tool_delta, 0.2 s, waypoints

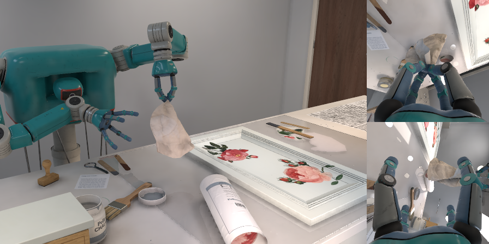R -203 438 1276, 89 28 -35, -5 -73 -69, 126, tips 0 -73 123, 72 0 123, 0 73 123, -72 0 123. L -51 306 1206, 11 97 -23, 69 9 72, 0, tips 0 2 119, 3 0 118, 0 -8 121, -6 0 121. Camera 566, 0 30 95, 100 -1 0

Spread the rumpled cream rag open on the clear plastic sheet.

R499497508493502505500t500500500i500500500m500500500r500500500 L502503504499503480500t500477479i469500466m500538460r535500461
